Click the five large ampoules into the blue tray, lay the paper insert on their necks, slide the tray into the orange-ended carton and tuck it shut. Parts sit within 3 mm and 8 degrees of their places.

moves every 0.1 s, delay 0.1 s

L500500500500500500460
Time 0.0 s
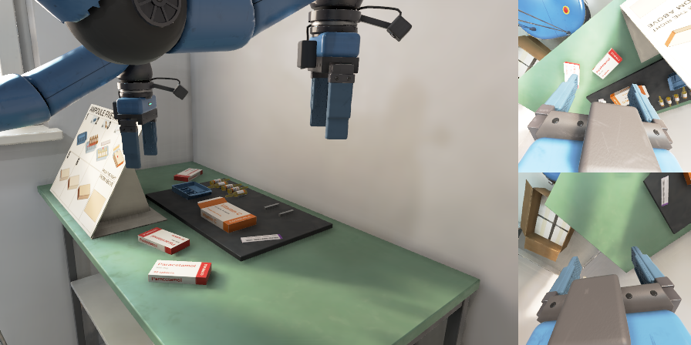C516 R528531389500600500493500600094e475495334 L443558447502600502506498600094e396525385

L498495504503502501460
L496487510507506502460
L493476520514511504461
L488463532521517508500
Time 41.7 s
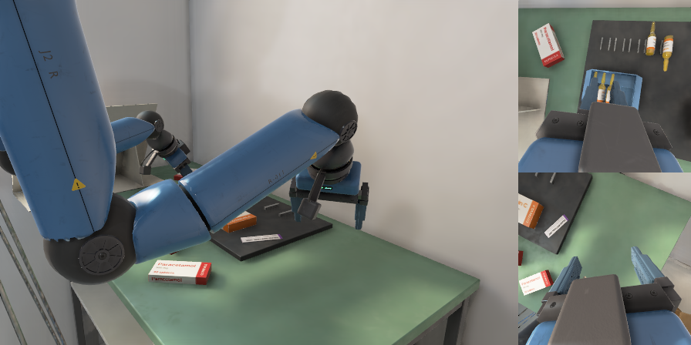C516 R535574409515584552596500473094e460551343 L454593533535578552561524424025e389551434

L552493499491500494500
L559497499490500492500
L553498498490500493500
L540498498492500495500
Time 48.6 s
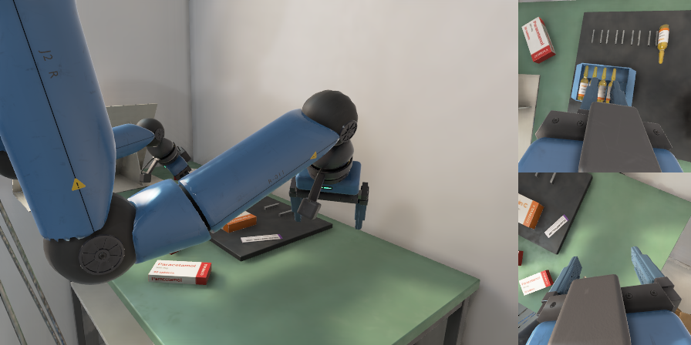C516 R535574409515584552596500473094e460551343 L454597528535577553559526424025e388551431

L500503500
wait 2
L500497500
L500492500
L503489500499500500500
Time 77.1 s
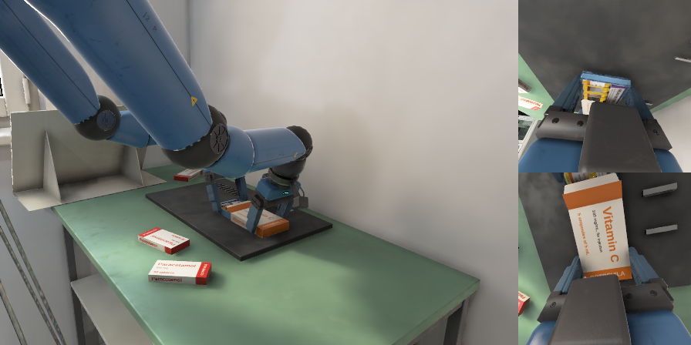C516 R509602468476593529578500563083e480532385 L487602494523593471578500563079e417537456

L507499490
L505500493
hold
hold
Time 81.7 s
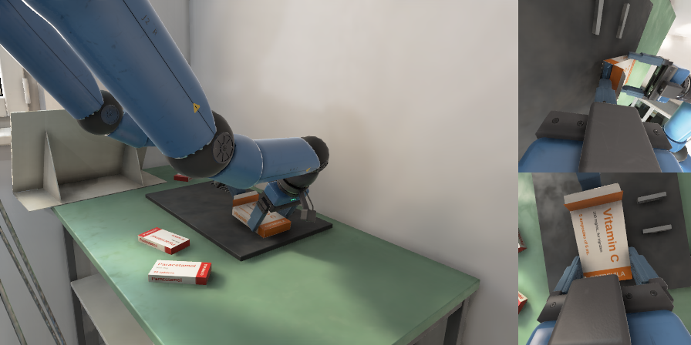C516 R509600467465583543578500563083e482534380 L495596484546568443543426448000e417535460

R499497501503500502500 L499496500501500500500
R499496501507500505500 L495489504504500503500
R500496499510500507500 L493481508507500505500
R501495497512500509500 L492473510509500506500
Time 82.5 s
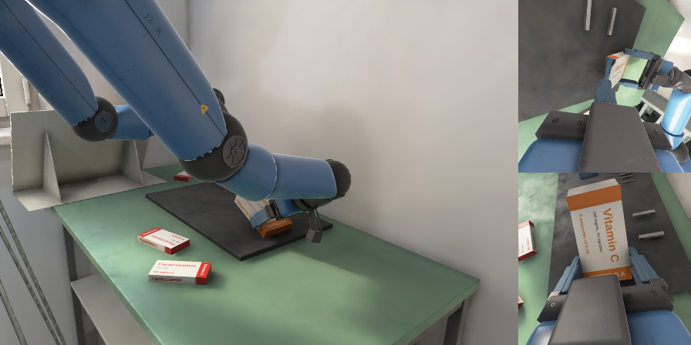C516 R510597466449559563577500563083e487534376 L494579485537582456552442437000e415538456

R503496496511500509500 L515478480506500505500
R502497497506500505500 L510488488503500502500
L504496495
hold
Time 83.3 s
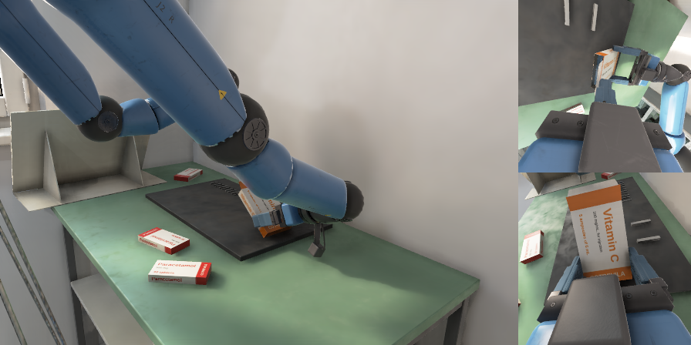C516 R511596465443544570577500563083e494528378 L500571478531587461555450433000e420537452

hold
hold
L499499500500500500514
L499499500500500500511
hold
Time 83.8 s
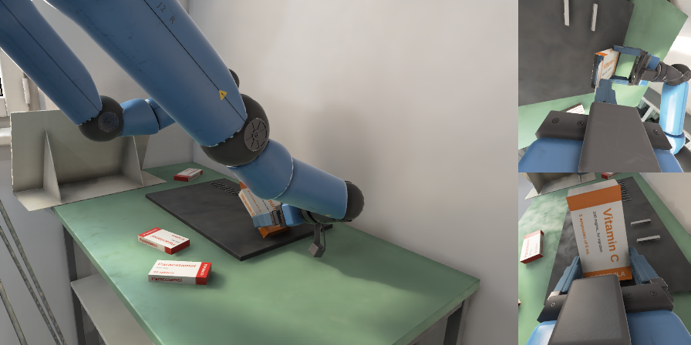C516 R511596464443544570577500563083e494528378 L500571478531587461555450433000e420537452

hold
L500500500499500499500
L500503500493500495500
L500506501488500492500
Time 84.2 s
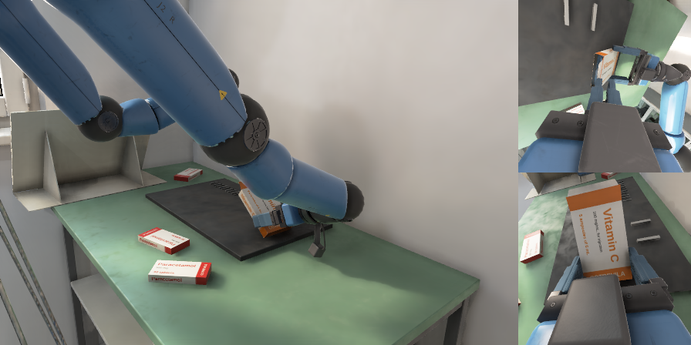C516 R511596464443544570577500563083e494528378 L500571478532586461554449433011e420537452

L500506500492500494500
L501505499
L501505498
L500504499500500500500
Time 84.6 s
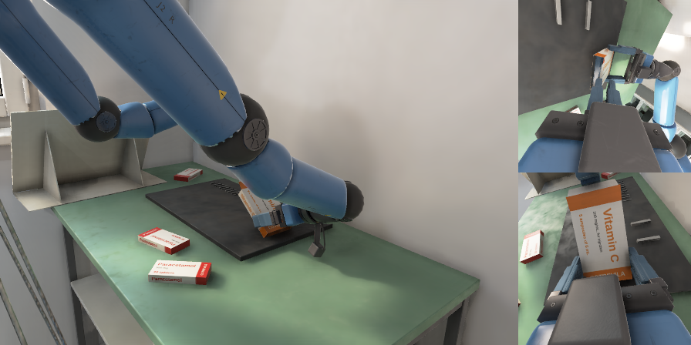C516 R511596465443544569577500563083e494528378 L500574479539579452549438439011e418537454

L499505500
L499505501499500499500
L498505502494500496500
L498505503490500492500
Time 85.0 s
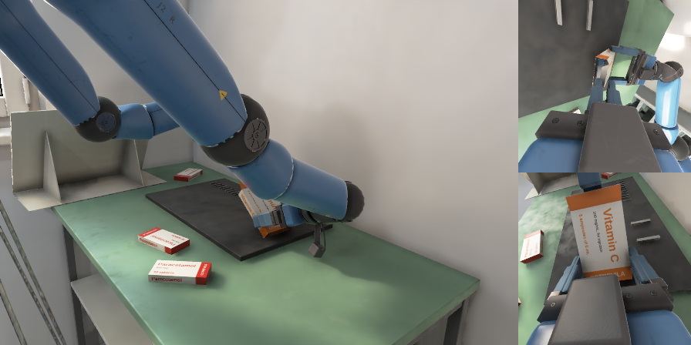C516 R511596464443544570577500563083e494528378 L500576478539578451549437439011e418537454

L498506503488500491500
L498506501488499491500
L500505500493499494500
L501505498
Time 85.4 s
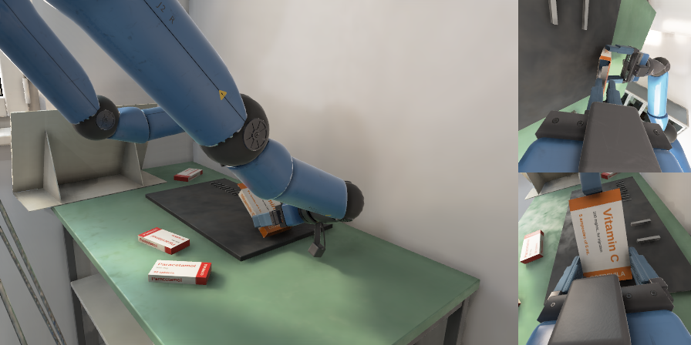C516 R511596465443544569577500563083e494528378 L499579479549563440540422451011e416537457

L502505498
L501505497
L501503497
L501503498
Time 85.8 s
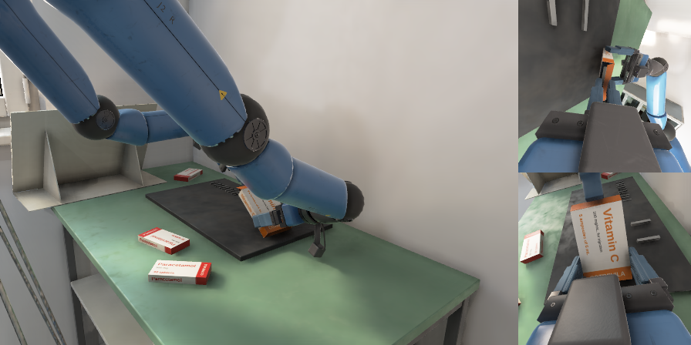C516 R511596464443544570577500563083e494528378 L500581479550561439539421453011e416537457

L501503498
L501502498
L502502497
hold
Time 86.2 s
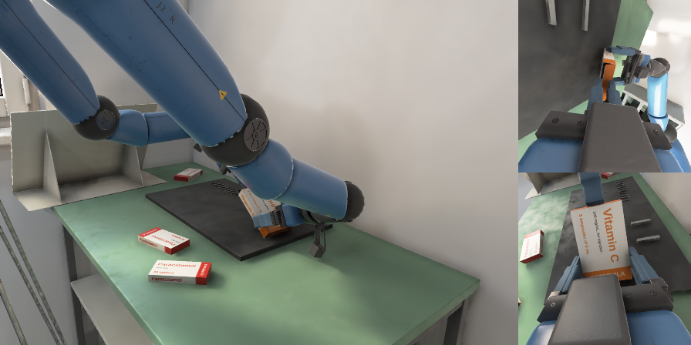C516 R512596464443544569577500563083e494528378 L500582478550561439539421453011e416537457

L501501498
hold
hold
hold
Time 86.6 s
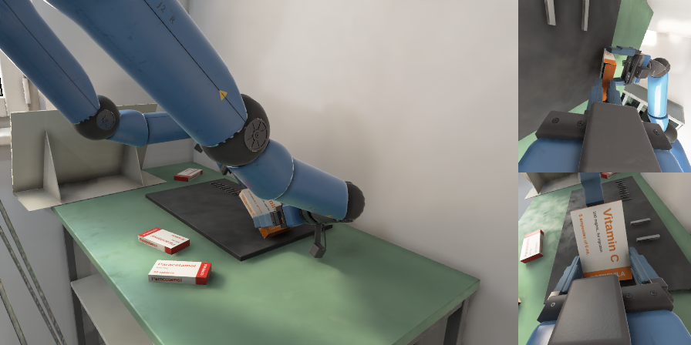C516 R512596464443544570578500563083e494528378 L501583478550561439539421453011e416537457

L500500500
L499499501
L499500501
L499501501
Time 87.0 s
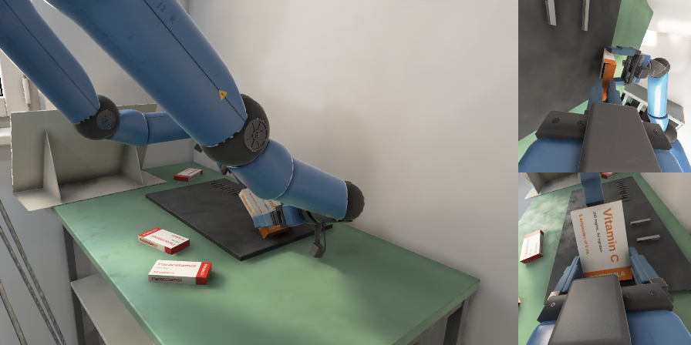C516 R512596464443544570578500563083e494528378 L500582478550561439539421453011e416537457

L499502500
L500502499
hold
L501501498
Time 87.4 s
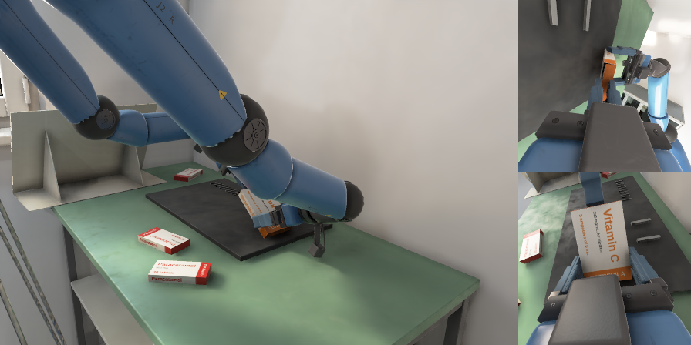C516 R511596464443544569578500563083e494528378 L500583478550561439539421453011e416537457

hold
hold
L500501499
hold
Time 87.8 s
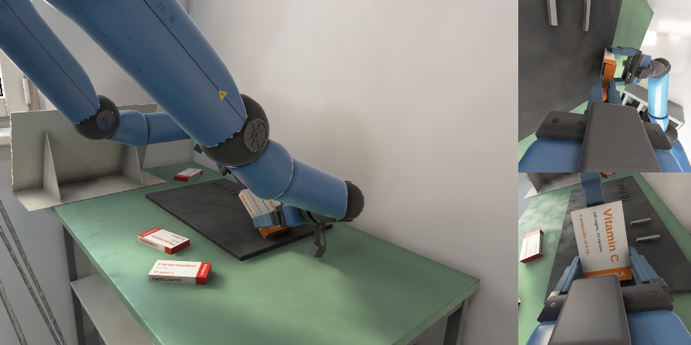C516 R512596464443544569578500563083e494528378 L500583478550561439539421453011e416537457

hold
L500501499500501500503
hold
L500500499500500500500
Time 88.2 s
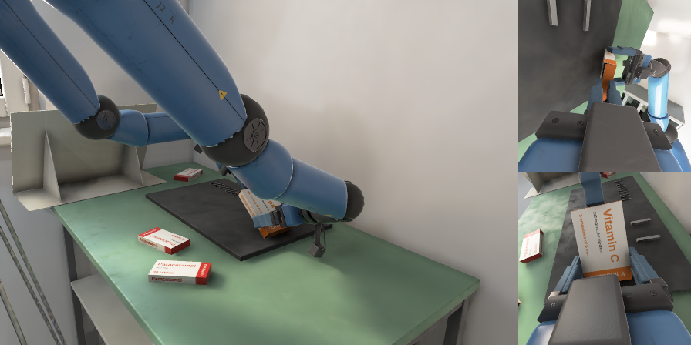C516 R512596464443544569578500563083e494528378 L500583478550561438538421453011e416537457

L499499500
L498498501499499500500
L498500503
L497502504
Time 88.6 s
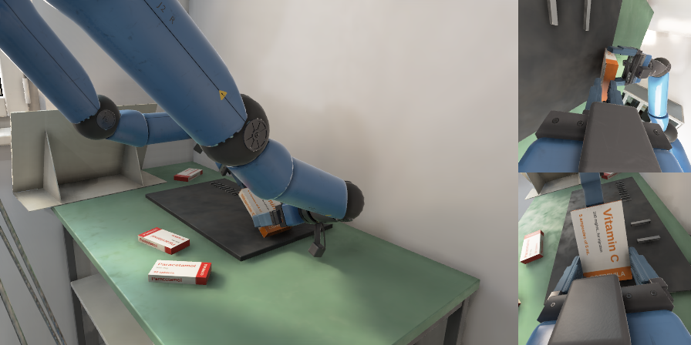C516 R511596465443544570577500563083e494528378 L500583478550560438539420454014e416537457

L497503503
L498504502
L500504501
L500502499
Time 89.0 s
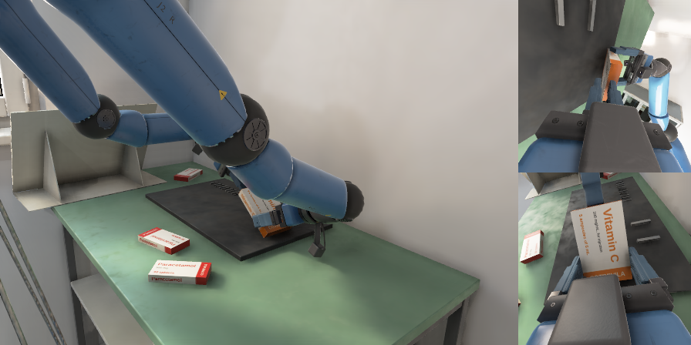C516 R511596465443544570577500563083e494528378 L499585480550560438539420454014e416536458

L501501498
L501502498
hold
hold
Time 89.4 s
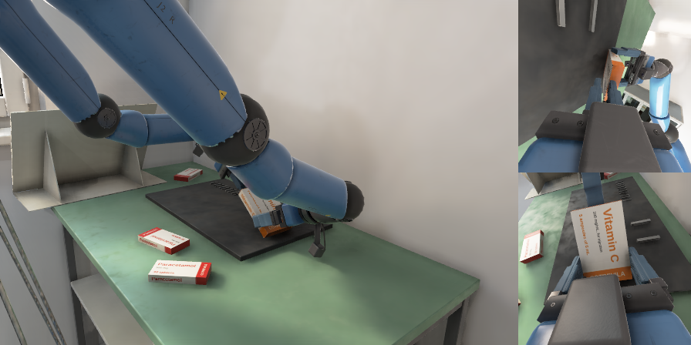C516 R511596464443544569578500563083e494528378 L499586479550560438539420454015e416536458

hold
L498497502
R499499501499500499500 L494495507
R498501502496500497500 L488494516503500501500
R497502502492500494500 L482494524505500503500
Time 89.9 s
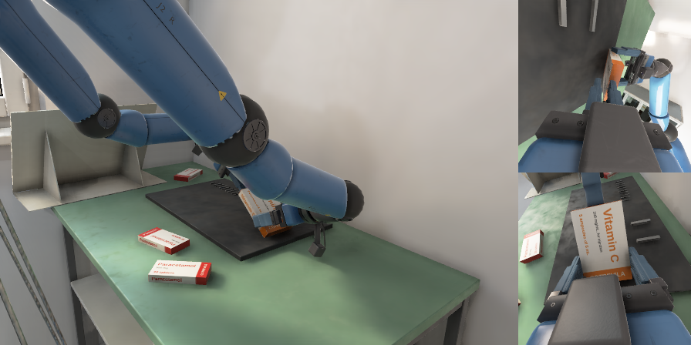C516 R511596465444546569577500563083e492530377 L497584482550561438539421453014e415536459

R497503502489500491500 L476497530507501506500
R497504503487500490500 L475500533509501507500
R497505504486500490500 L480501527508500506500
R498506504485500489500 L487500517505500504500
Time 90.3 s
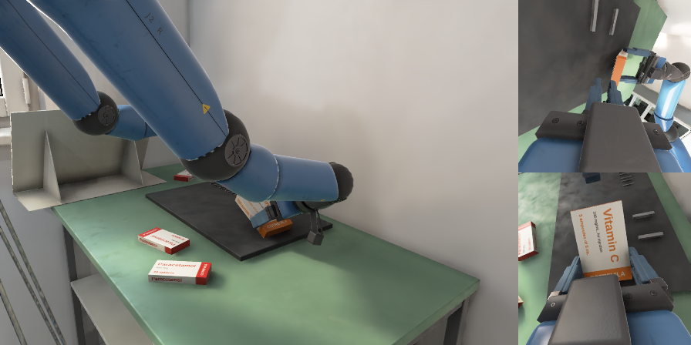C516 R510598466450562561577500563083e487534376 L488583493545570444544429446014e413535462

R498505503486500489500 L494500508503500502500
R498505502487500490500
R498505501487500491500
R499503501489500491500
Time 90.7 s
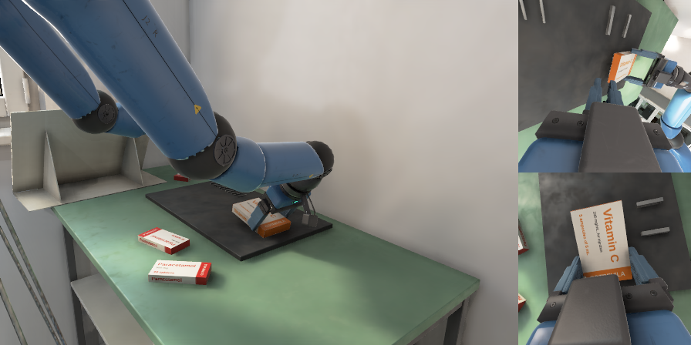C516 R509601467464583544577500563083e482533381 L485584497542574448547433442014e413535464

R499503501492500493500
R499502501494500496500
R500501500497500498500
R500500500
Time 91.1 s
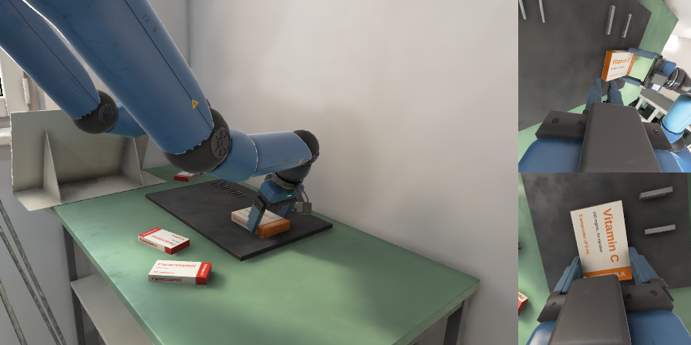C516 R509602468472590534577500563083e481532383 L485584497542574448547433442014e413535463

hold
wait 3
R499499500
hold
hold
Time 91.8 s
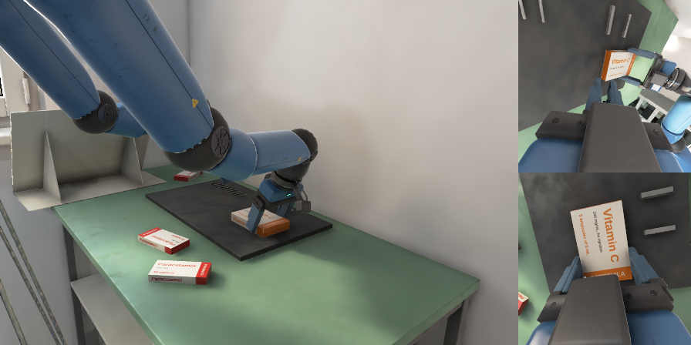C516 R509602468472590534578500563083e481532383 L485584497542574448547433442014e413535463

hold
R500500500500500500511 L500500500500500500531
hold
hold
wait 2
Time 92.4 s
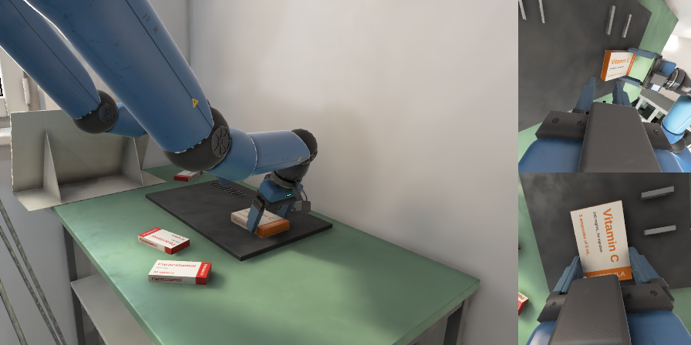C516 R509602468472590534578500563092e481532383 L485584497542574448547433442042e413535464

hold
R500497499 L496498501502500500500
R500493498 L489496504506500500500
R501486496 L477492510512499501500
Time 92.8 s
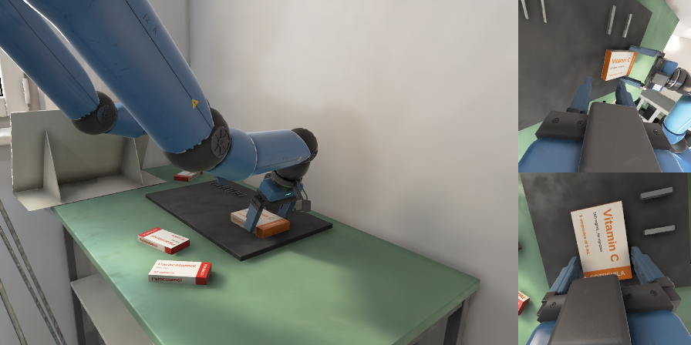C516 R509601468472590534578500563094e481532383 L483583498542576450547435441045e412535463

R502479492 L464487515519498501500
R504475484 L454483519524498502500
R505475474 L449481521526499503500
R505478468 L447481523527499503500
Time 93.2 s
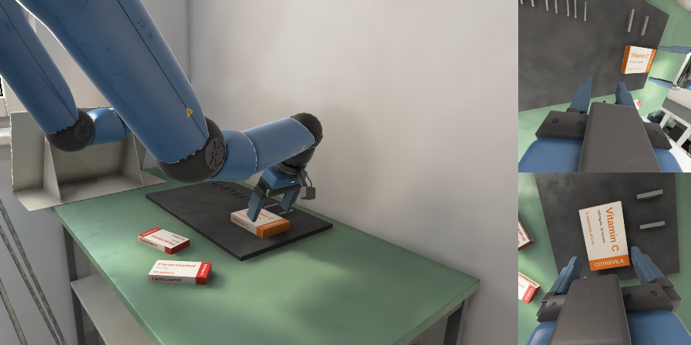C516 R511592462473590534578500563094e479535379 L466577505540589477551457425045e403543454

R505481467 L447480523528498503500
R505485472 L447479523528498503500
R503490480 L447479524528498504500
R502495489 L448479524527498504500
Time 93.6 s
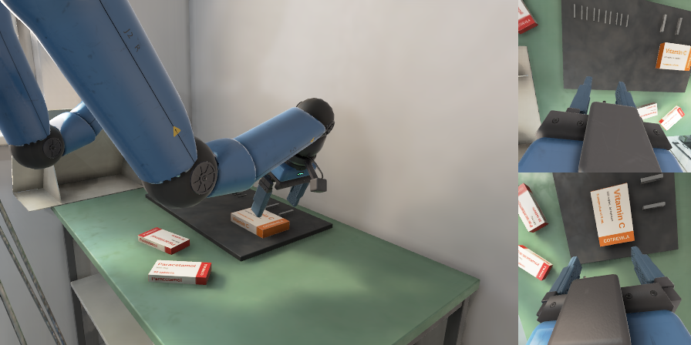C516 R513584449473590534578500563094e477541370 L442568514535592516554494416045e392549442

R501498496 L450479522526498504500
L459482518521499503500
L472488513515499503500
L485493508509499502500
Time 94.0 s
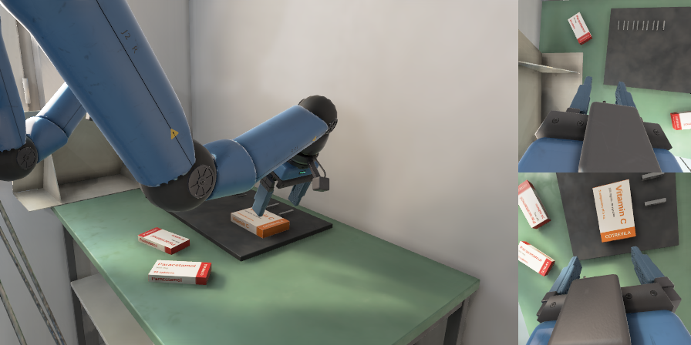C516 R514583448472590534578500563094e477541369 L423560522529583548556526421045e384552429

L495497503
hold
hold
hold
hold
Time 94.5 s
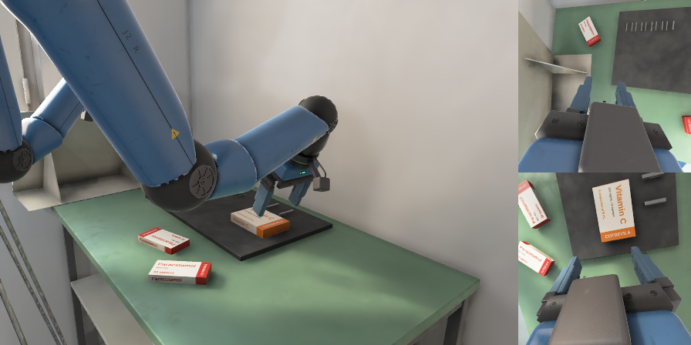C516 R514583448472590534578500563094e477541369 L420559523528581552556530423045e383552427

B497495500
B491485500
B485475500
L500496494501500500500 B481467500
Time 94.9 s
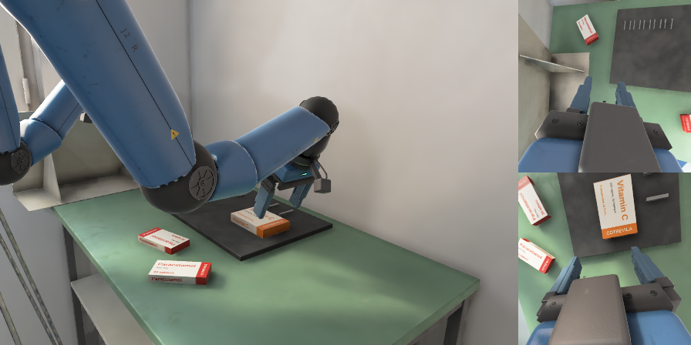C516 R514583444473590533578501563094e478541365 L421560519528581551556530423045e383552424

B478463500
B478462500
B480465500
B483471500
